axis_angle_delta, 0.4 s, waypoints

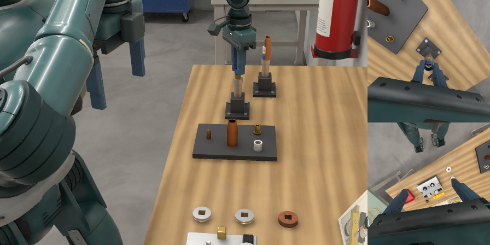R 285 -45 372, 0 0 -100, 0 100 0, 110. L 278 559 140, 0 0 -100, -71 70 0, 21. Base. Camera 667 -611 695, -38 78 -51, 91 41 -4

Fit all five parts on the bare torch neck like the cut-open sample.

left position: 0.0 0.0 -0.3; rotation: 0.09 0.08 -0.99 0.5; gripper: 1.6
base: 0.0 0.0 0.0
